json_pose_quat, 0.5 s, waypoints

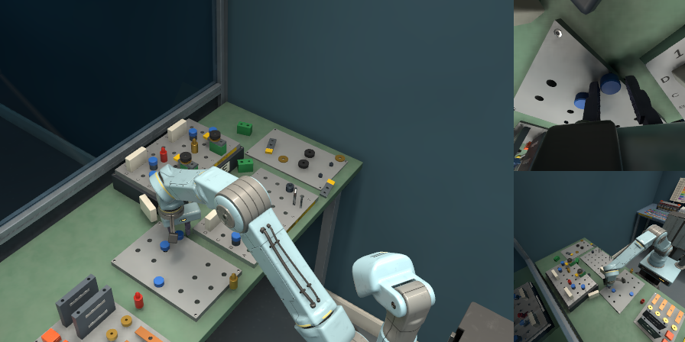R 647 -98 892, 0 -1 -100, -54 -84 1, 35. Base. Camera -138 662 2070, 42 -63 -66, -81 -59 4
{"arm": {"position": [0.647, -0.098, 0.892], "rotation": [0.005, 0.960, -0.279, -0.001], "gripper": 0.035}, "base": [0.000, 0.000, 0.000]}

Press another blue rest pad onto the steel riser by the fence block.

{"arm": {"position": [0.646, -0.099, 0.891], "rotation": [0.005, 0.960, -0.280, 0.000], "gripper": 0.019}}
